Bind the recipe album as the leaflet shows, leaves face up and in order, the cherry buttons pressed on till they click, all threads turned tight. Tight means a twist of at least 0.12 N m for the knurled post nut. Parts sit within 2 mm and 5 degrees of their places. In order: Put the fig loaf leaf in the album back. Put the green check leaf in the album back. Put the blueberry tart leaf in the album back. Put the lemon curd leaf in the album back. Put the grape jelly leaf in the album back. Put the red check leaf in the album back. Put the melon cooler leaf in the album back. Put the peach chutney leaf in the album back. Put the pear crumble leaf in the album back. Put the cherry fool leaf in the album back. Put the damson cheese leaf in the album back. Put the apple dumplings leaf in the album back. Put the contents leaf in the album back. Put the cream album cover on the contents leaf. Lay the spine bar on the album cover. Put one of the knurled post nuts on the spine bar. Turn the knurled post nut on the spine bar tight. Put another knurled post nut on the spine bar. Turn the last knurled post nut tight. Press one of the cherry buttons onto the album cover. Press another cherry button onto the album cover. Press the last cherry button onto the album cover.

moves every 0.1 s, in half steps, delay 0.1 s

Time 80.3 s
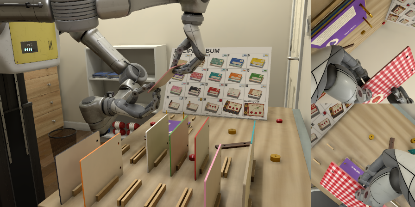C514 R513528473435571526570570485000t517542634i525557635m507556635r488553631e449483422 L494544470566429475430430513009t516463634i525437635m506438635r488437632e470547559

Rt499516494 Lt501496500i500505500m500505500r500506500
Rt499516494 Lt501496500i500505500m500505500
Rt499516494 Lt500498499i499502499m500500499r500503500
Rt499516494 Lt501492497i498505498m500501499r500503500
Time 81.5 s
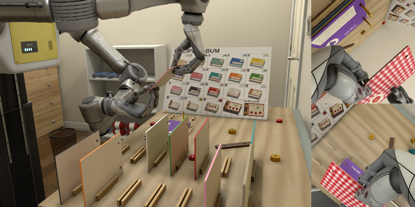C514 R513528473435571526570570485000t517542634i525557635m507555635r488553631e449483422 L494544470566429475430430513000t517458634i524442636m507444634r488447631e470548559

Rt499516494 Lt501485494
Rt499516494 Lt500485494
Rt499508497i499495498m500498499r500498499 Lt500485494
Rt500501500i500499500m500499500r500500501 Lt500486495
Rt500499500i500501500m500501500r500501500 Lt500486495
Lt500486495
R513488488499500498500t500500499i500501500m500502500r500502499 Lt500486495
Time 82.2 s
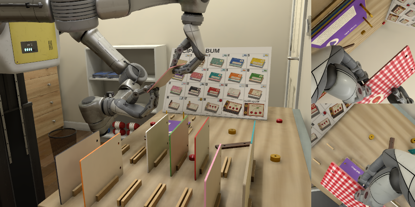C514 R513528473435571526570570485001t517540634i525558636m507556635r488553632e449483422 L494544470566429475430430513000t517458634i524442636m507444634r488447631e470548559

R539470464496500493500t500499500i500501500m500502500r500502500 Lt500486495
R555470438494500485500t499496500i500505500m500505500r500506500 L496504499502500508500t500485495r501502499
R551492419491502476500t499492500i500509499m500510500r500508500 L489512497506502521500t500485495
R545512404487502470500t498491500i500511500m500512500r500512500 L483518492509502531500t500485494
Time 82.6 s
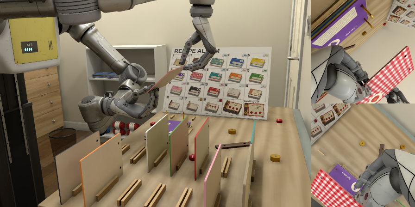C514 R522524464439576524575565483007t516537634i525562635m507560635r488558631e450479424 L494545470569432474433427513000t517458634i524442636m507444634r489448631e469548559

R541518397487502468500t499494500e483504457 L482520489510502535500t500485494
R541520397487502468500t500498500r500509500 L483520490510502535500t500485494
R543520398487502468500 L484520494512502534500t500486495r500501499
R543522402487500468500 L486520494512502534500t500486495e491504496
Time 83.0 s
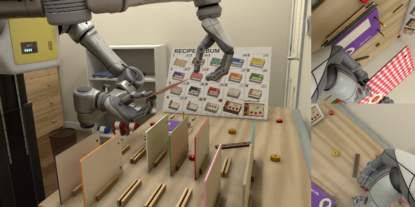C514 R532528443457589517586546477024t515530634i525571636m507571635r488570631e446479416 L491550468582452469452412508000t517458634i524442636m507444634r489448631e466551559

R542522400486500467500 L485518492511502537500t499486495
R542524400486502467500 L485522492511502537500t499486495r500501500
R541524398486502467500 L488528493510502535500t499486495
R542526400487502468500 L493538496509502533500t499485495
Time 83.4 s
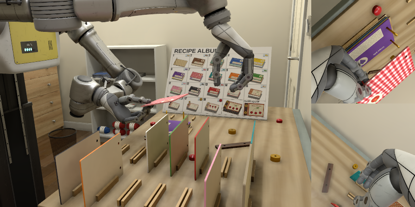C514 R542533423477597509593524474024t515531634i525571636m507571635r488572631e442483409 L489556466591477465476403501000t517458634i524442636m507444634r489447631e464553558

R541530403487502468500 L496546499509502531500t499485495r500502499
R535548419490500472500 L497540503507502525500t499485494
R522576446492500479500 L499520502t499485494
R511576474495500489500 L501504502501500504500t499485494
